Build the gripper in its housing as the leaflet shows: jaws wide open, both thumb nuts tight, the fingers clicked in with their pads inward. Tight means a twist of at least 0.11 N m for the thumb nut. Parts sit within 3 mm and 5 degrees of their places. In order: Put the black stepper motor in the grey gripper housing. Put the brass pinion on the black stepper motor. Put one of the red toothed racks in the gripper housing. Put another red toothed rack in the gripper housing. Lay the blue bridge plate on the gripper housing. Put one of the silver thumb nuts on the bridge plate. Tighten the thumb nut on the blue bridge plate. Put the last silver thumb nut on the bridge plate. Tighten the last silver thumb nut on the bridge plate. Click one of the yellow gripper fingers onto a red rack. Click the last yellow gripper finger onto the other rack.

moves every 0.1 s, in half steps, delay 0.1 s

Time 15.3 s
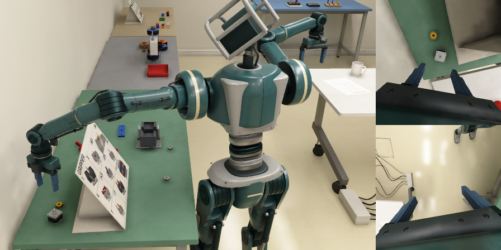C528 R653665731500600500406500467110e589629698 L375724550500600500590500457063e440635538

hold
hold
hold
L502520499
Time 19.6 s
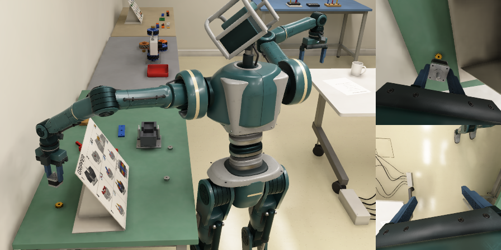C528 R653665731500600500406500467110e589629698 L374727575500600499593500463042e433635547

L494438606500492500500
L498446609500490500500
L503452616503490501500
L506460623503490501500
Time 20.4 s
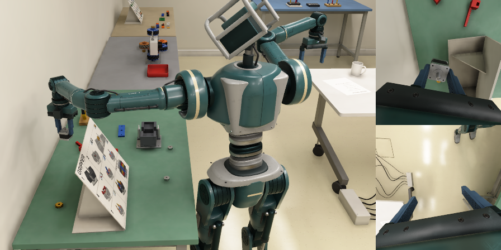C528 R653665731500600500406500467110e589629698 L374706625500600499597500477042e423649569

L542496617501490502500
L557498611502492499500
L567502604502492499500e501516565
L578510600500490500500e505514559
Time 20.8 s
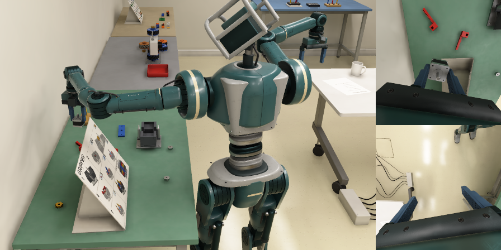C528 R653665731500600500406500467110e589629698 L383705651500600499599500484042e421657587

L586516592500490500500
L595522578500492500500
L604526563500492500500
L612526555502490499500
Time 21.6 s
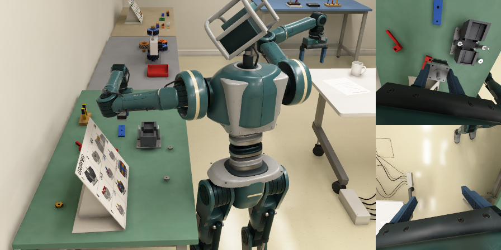C528 R653665731500600500406500467110e589629698 L427715683500600500600500498042e426666609

L593542552500492500500
L579550543499494498500
L563554532502496499500
L539550521502498499500
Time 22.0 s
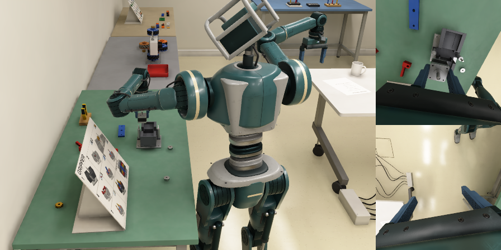C528 R653665731500600500406500467110e589629698 L448724694500600499600500504042e433673621

L517540510
L505526507
L502520504
hold
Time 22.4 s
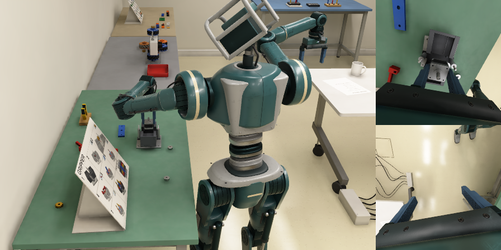C528 R653665731500600500406500467110e589629698 L453734698500600500600500505042e437677624

L500502500
hold
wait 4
L497504503
L493512505
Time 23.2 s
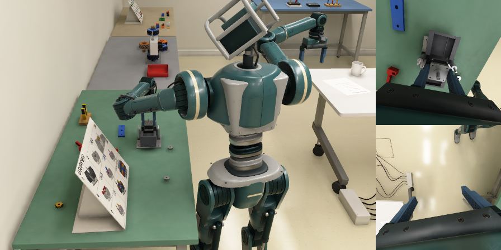C528 R653665731500600500406500467110e589629698 L453735698500600500600500505042e437678625

L495514504
L499512503
L498510501
L498510501
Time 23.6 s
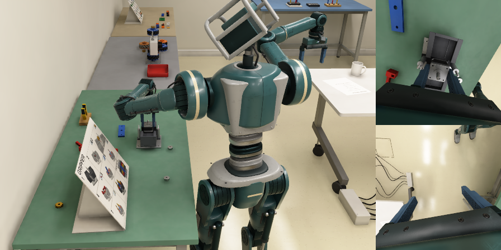C528 R653665731500600500406500467110e589629698 L453738699500600500600500505042e438679625

hold
hold
L500502500500500500500
hold
hold
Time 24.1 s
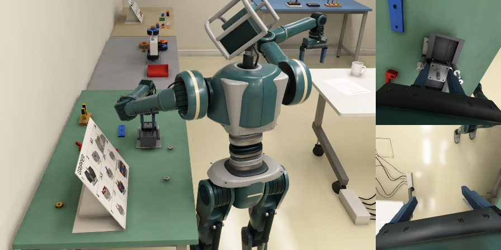C528 R653665731500600500406500467110e589629698 L452739699500600500600500505042e438679625

L500492500
L500482500
hold
L500494500
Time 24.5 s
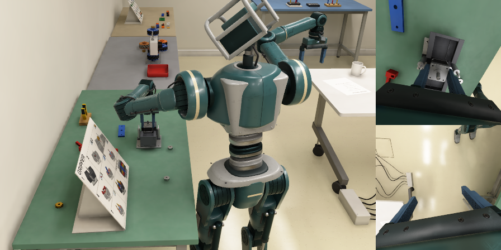C528 R653665731500600500406500467110e589629698 L452738699500600500600500505042e438679625

hold
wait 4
L502500499
L503504501
L503508501
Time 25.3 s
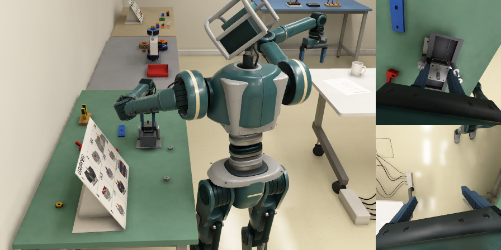C528 R653665731500600500406500467110e589629698 L452738699500600500600500505042e438678625

L500510500
L500506500
hold
hold
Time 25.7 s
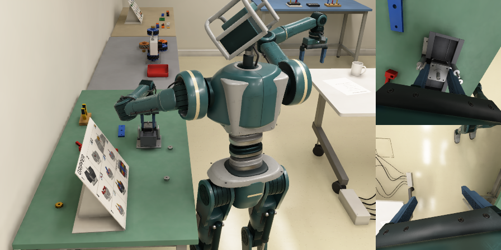C528 R653665731500600500406500467110e589629698 L452740699500600500600500505042e438679625

hold
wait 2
L503498501
L503496501
hold
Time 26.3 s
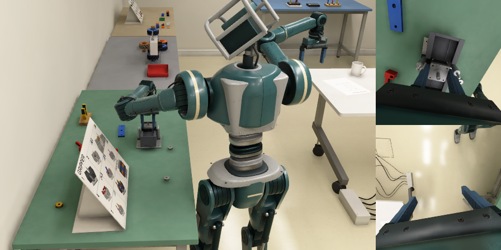C528 R653665731500600500406500467110e589629698 L453740699500600499600500505042e439679625

hold
L501498502
hold
L501504502
L501512502
L501520502
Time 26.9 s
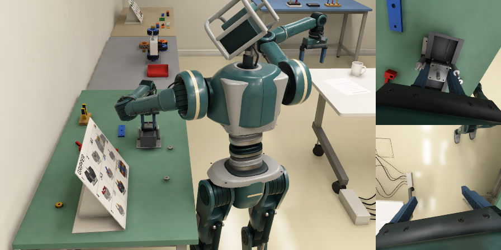C528 R653665731500600500406500467110e589629698 L453740699500600499600500505042e439679625

L500526500
L500528500
L501524502
L501516502
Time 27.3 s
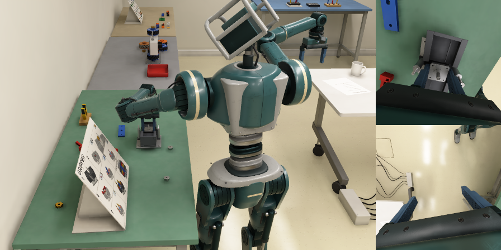C528 R653665731500600500406500467110e589629698 L453745699500600500600500505042e440681625

L501510502
hold
hold
L501500502
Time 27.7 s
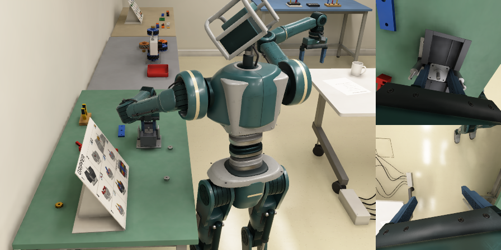C528 R653665731500600500406500467110e589629698 L453748699500600500600500505042e440682626

hold
hold
L501500502500500500514
L501500502500500500508
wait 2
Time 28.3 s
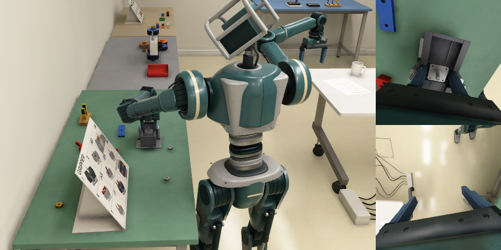C528 R653665731500600500406500467110e589629698 L453748699500600500600500505050e441682626

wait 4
L499502498
L498502496
L499502498
hold
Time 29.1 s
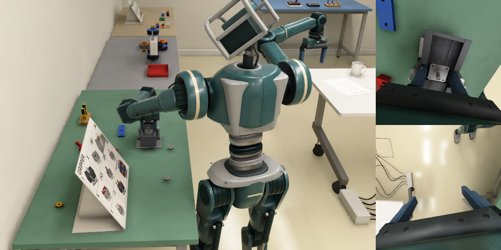C528 R653665731500600500406500467110e589629698 L453748698500600500600500505050e440682626

hold
L500474500
L500444500
L492416497
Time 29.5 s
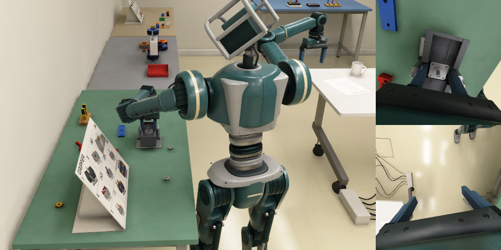C528 R653665731500600500406500467110e589629698 L453745699500600500600500505050e440682625

L481400491500500500503
L453404476500502500500
L425420460499504498497
L406444446499506498500
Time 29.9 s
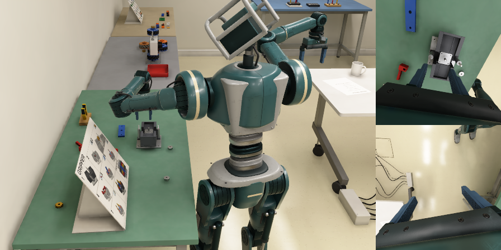C528 R654665731500600500406500467110e589629698 L445725695500600500600500504051e434674622

L400464437500506500500
L396476437498506501500
L395480440498506501500
L393478440500504500500
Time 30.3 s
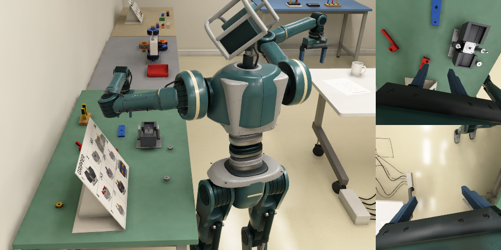C528 R653665731500600500406500467110e589629698 L423717682500600500600500499048e426667609

L392476439500504500500
L393476440500506500500
L393478440500506500500
L399486434500504500500
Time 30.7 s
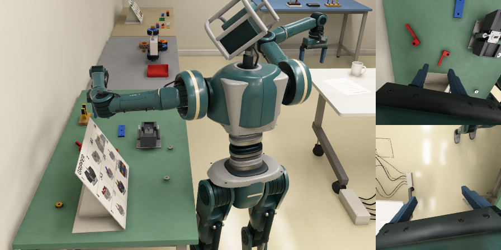C528 R653665731500600500406500467110e589629698 L400712669500600500600500496048e423662598

L410494423498504501500
L425502408499506503500
L436510397501506502500
L450522389500506500500
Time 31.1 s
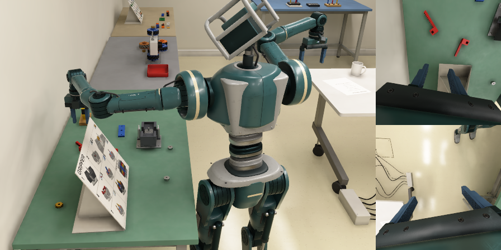C528 R653665731500600500406500467110e589629698 L381711650500600500600500492048e422658590

L462534388500504500500
L477540386500504500500
L486542387500506500500
L488544388500506500500
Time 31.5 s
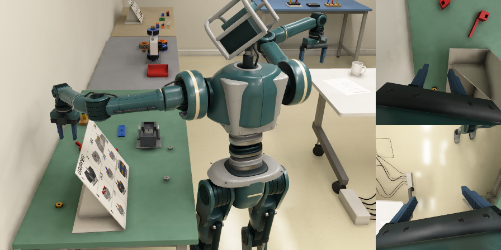C528 R653665731500600500406500467110e589629698 L373718626500600500599500488048e422653573

L491546389500506500500
L495548389
L499550388500504500500
L503550388500506500500
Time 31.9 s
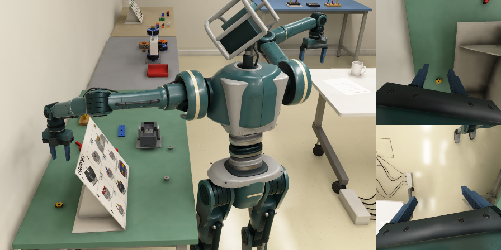C528 R653665731500600500406500467110e589629698 L371729601500600500599500484048e425644561

L507550391500506500500
L510554398
L510558414500504500500
L507558434
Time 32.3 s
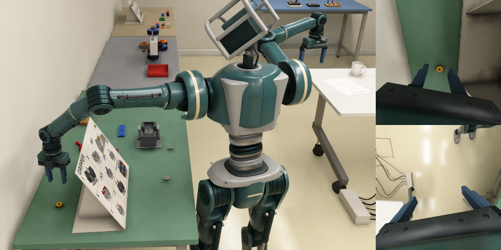C528 R653665731500600500406500467110e589629698 L373741578500600500598500480048e427639557

L505554459
L502544478
L501528491498500501500
L499514498
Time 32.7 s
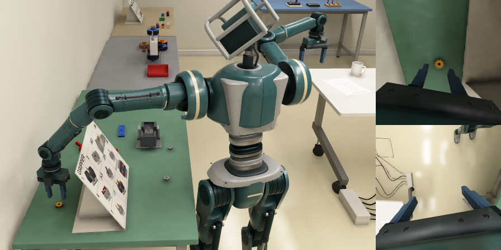C528 R653665731500600500406500467110e589629698 L373751570500600500598500479048e426643559

L500504500
hold
hold
hold
L503512501
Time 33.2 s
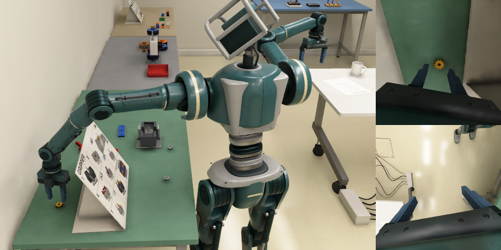C528 R653665731500600500406500467110e589629698 L374752570500600499598500479048e426645560

L503522503
L503528501
L503528501
L501524502
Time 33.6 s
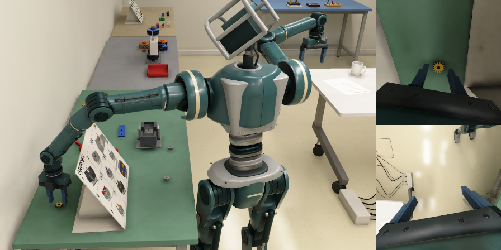C528 R653665731500600500406500467110e589629698 L374757570500600500598500479048e425647561

L500518500
L500510500
L500506500
hold
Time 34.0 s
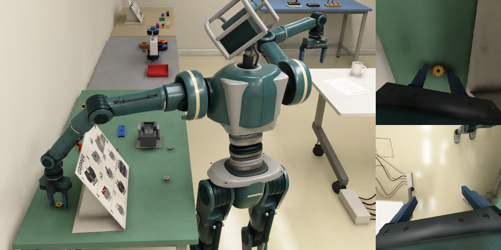C528 R653665731500600500406500467110e589629698 L374760570500600499598500479048e425650563

L500502500
hold
L501500502500500500467
hold
hold
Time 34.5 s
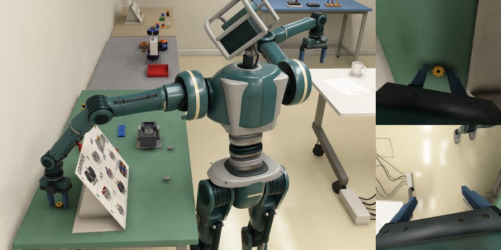C528 R653665731500600500406500467110e589629698 L374761570500600499598500479047e425651563

hold
hold
hold
hold
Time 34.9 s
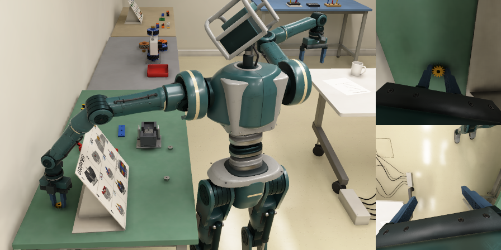C528 R653665731500600500406500467110e589629698 L374761571500600499598500479030e425651563

hold
L500476504
L500452515
L497428540500506500500
L496416569501514497500
